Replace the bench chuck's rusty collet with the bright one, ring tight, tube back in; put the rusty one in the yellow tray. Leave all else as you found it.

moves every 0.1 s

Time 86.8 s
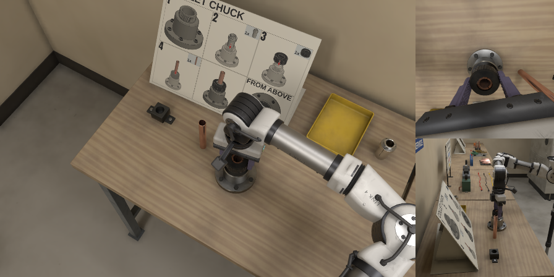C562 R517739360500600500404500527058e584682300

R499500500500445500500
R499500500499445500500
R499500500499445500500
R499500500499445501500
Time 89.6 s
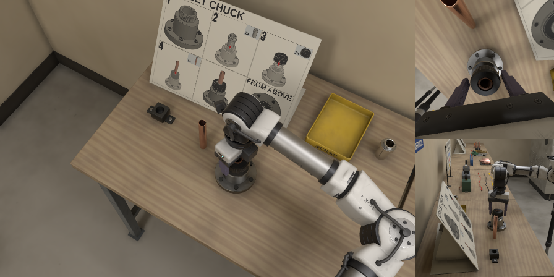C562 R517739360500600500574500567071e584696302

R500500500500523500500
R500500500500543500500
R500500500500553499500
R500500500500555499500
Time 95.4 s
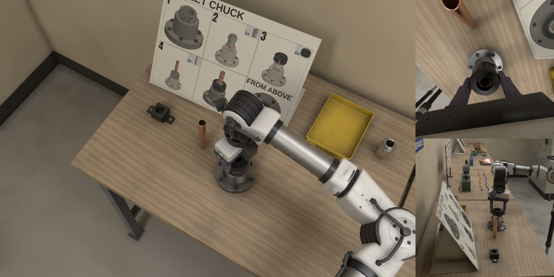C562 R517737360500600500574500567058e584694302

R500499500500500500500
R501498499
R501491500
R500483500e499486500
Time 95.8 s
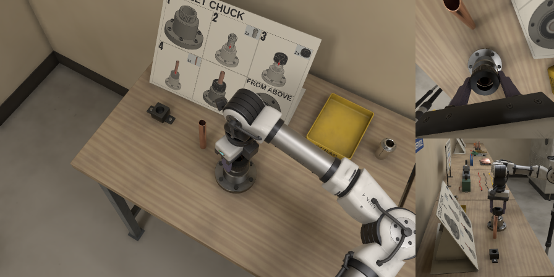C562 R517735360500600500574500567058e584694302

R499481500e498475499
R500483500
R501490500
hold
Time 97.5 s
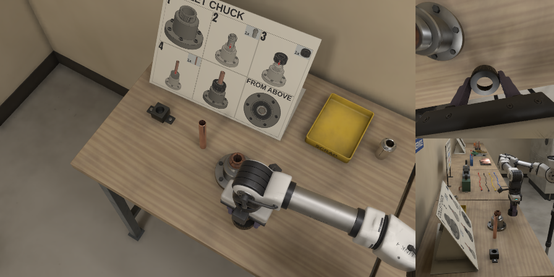C562 R521750327500600500584500446058e599688281

R500522498
R500514500
R500509500
R500504500
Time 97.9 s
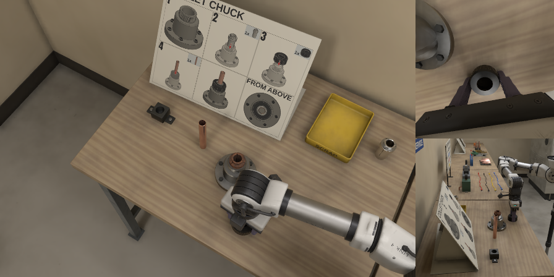C562 R521757326500600500581500442058e599692282

hold
hold
R500502500500500500516
hold
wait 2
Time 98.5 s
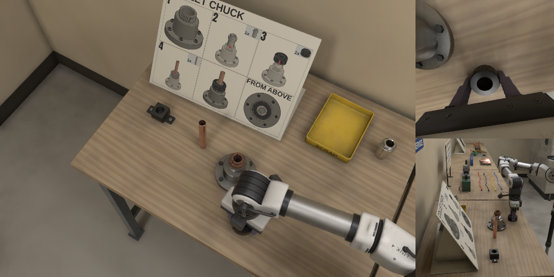C562 R521758326500600500581500442064e599692281

hold
hold
hold
hold
R500482500500509499500
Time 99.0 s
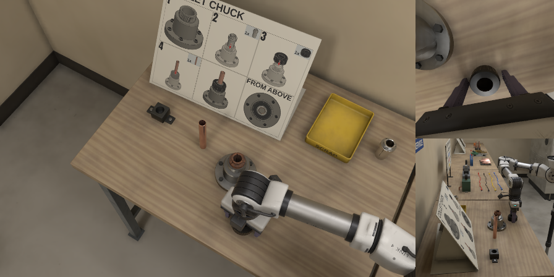C562 R521758326500600500581500442074e599692281

R500465501500519499500
R499457504500527500500
R499457509500532500500
R498460519500535500500
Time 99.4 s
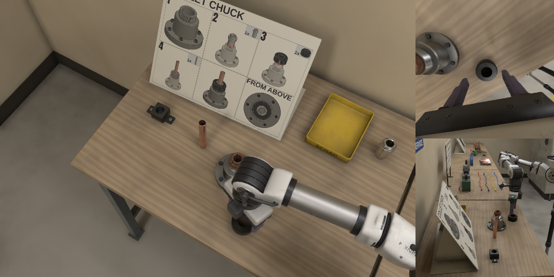C562 R521741328500600500555500416074e598682281

R497465528500535500500
R496473536500535500500
R495481541500535499500
R495490544500535499500
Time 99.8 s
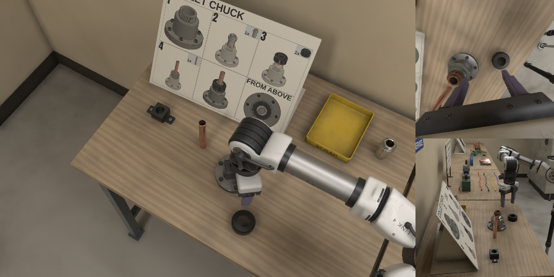C562 R519729343500600500505500400074e591673288

R495497544500534500500
R496505538501529500500
R497512529501523500500
R498519516501513500500
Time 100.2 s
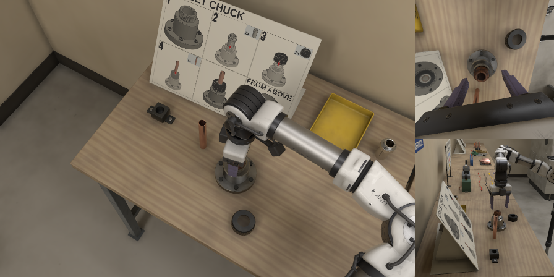C562 R517730359500600499462499407074e583671297

R500521505
R500516500
R500510500
R500505500
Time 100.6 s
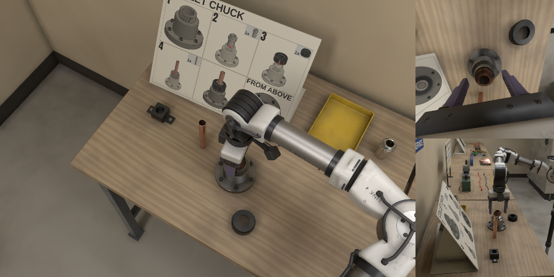C562 R517737360500600500459500409074e583674298

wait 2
R500500500500500500460
R500500500500500500460
R500500500500500500460
hold
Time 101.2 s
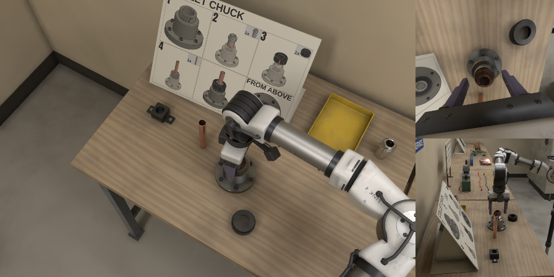C562 R517737360500600500459500409067e583674298

R500500500500500500460
R500500500500500500460
R500500499500500500461
hold
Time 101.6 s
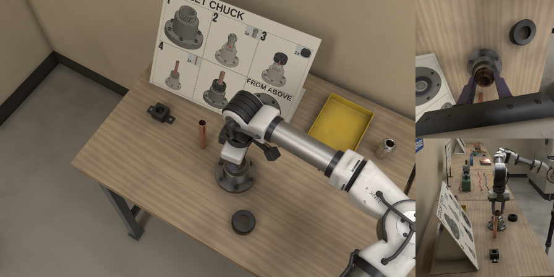C562 R517737360500600500459500409039e583674298

R500500500
hold
hold
R500484500
R500469500
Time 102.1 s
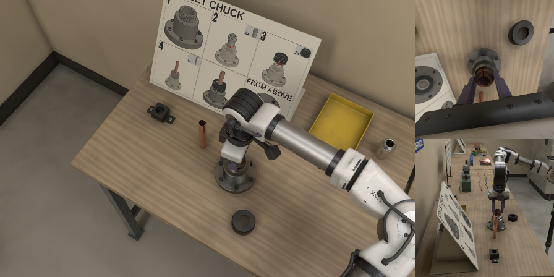C562 R517733360500600500459500409039e583673298

R500463500
R500467500
R500480501
hold
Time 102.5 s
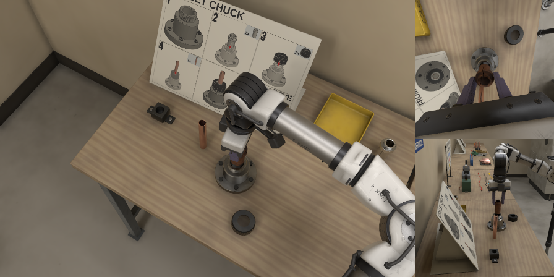C562 R517722360500600500459500409039e581667297

R500499500
hold
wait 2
R512499505500495500500
R525499510500490500500
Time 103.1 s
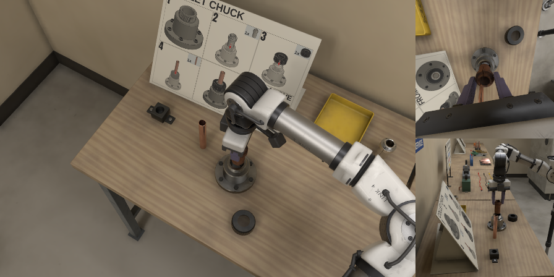C562 R519722361500600500462500408039e582668296

R537500515500485500500
R544500517500482500500
R548500519500481500500
R548499519500481500500
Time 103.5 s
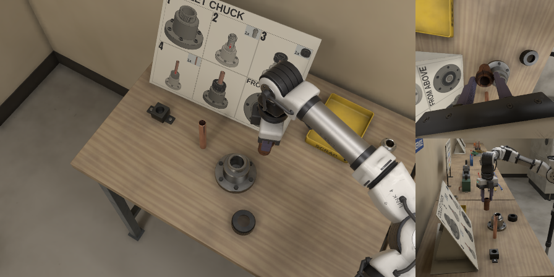C562 R537722368500600500486500401039e587672293

R547500519500480500500
R547501519500480500500
R548501519500480499500
R547502519500480499500
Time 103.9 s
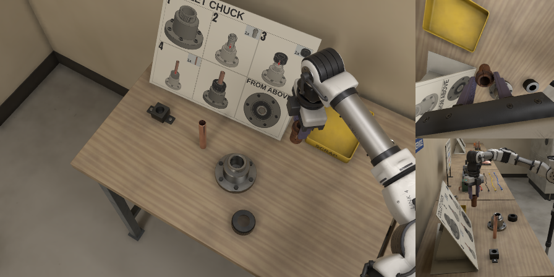C562 R557723376500600500515500401039e589676292

R547503519500480500500
R547503519500480500500
R547505519501481500500
R545508519501481500500
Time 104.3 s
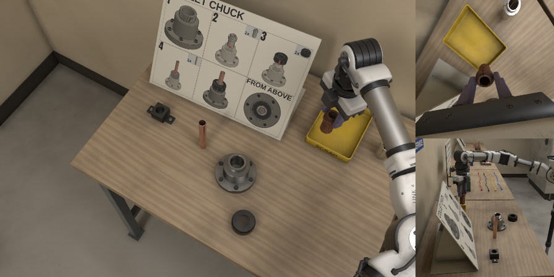C562 R578725384500600500543500410039e588680295

R538512516500483499500
R529515513500487499500
R516516508501493499500
R505513503
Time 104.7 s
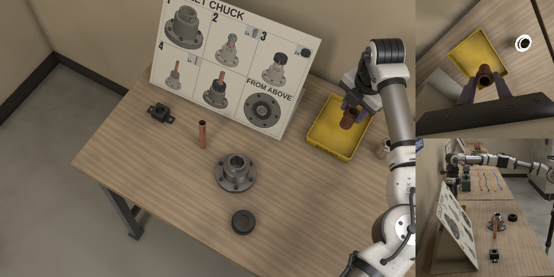C562 R591731389500600500559500419039e585684299

R499507500
R499501500500500500500
hold
hold
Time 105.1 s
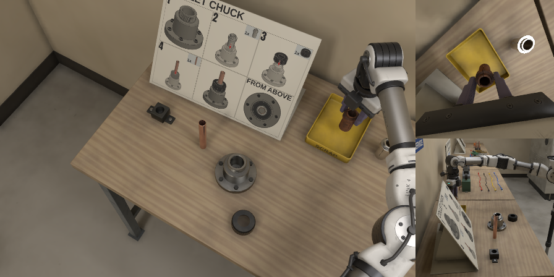C562 R591733389501600500559500420039e585685299

hold
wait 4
R499513499
R499527499500500501500
R500528499
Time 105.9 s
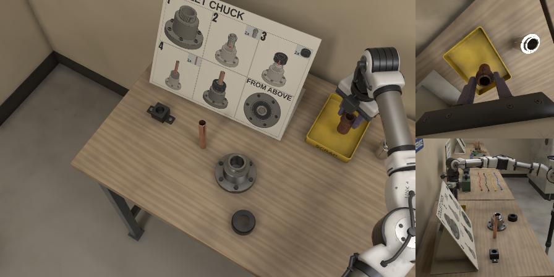C562 R591739389500600500559500420039e586688299

R500518500
R500507500
R500502500
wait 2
R500503500500500500533
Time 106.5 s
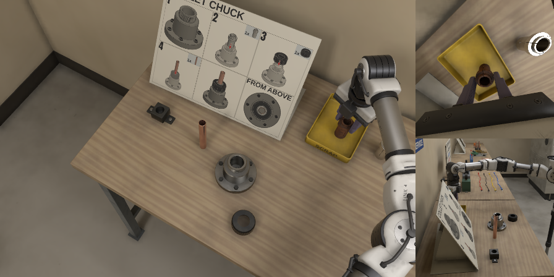C562 R591744389500600500559500420039e587690299

hold
hold
R500502500
hold
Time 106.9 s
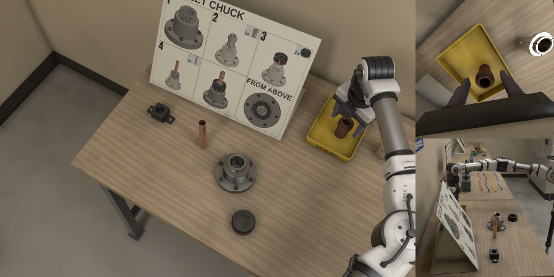C562 R591744389500600500559500420072e587690299

hold
hold
hold
R500487500
R502474499
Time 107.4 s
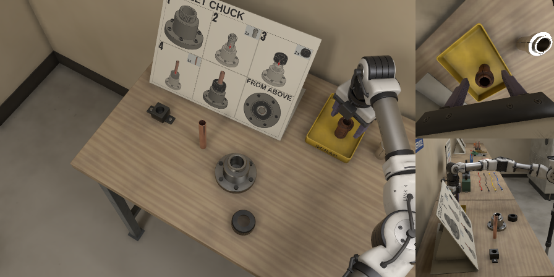C562 R591743389500600500559500420072e587689299

R508467495
R517469490
R528476485
R535485481
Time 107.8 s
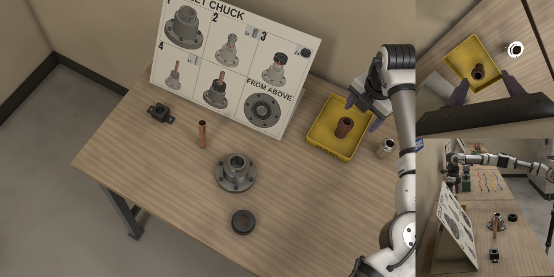C562 R598730385500600501559500420072e588683296

R539494478499500500500
R538500478
R532508482
R524514487
